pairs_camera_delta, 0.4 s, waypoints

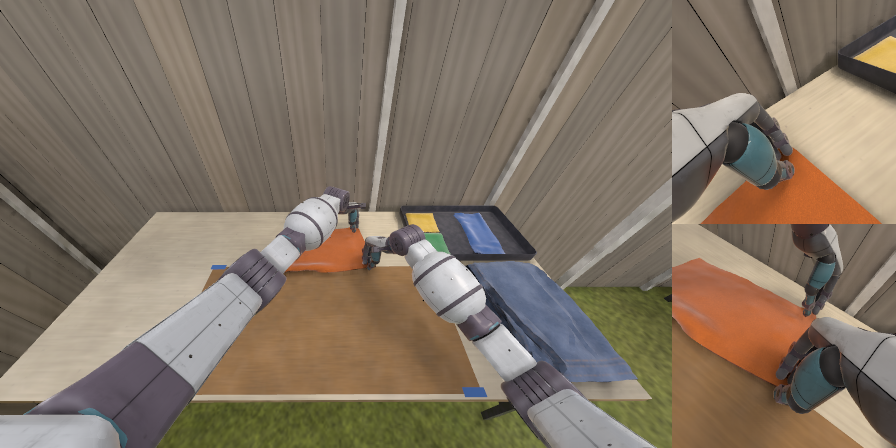R 132 159 905, -18 80 57, -25 -59 76, 9, tips 21 43 153, 30 73 155, 6 73 154. L 86 13 1050, 19 80 57, -20 60 -77, 11, tips 21 -43 153, 30 -73 155, 6 -75 156. Base. Head 0 42. Camera 1549, 0 -74 -67

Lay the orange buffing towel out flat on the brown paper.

R: position x=-1 y=+1 z=+1 rotation rx=-0.1 ry=+0.0 rz=+0.0 grip=+1 thumb thumb_x=+0 thumb_y=+0 thumb_z=+0 index index_x=+0 index_y=+0 index_z=+0 middle middle_x=+0 middle_y=+3 middle_z=+1 | L: position x=-54 y=-3 z=-17 rotation rx=+0.1 ry=+0.3 rz=-0.3 grip=-1 thumb thumb_x=+0 thumb_y=+0 thumb_z=+0 index index_x=+0 index_y=+0 index_z=+0 middle middle_x=+0 middle_y=+1 middle_z=-1 | base forward=+0 left=+0 turn_left=+0.0 | head pan=+0.0 tilt=-0.1
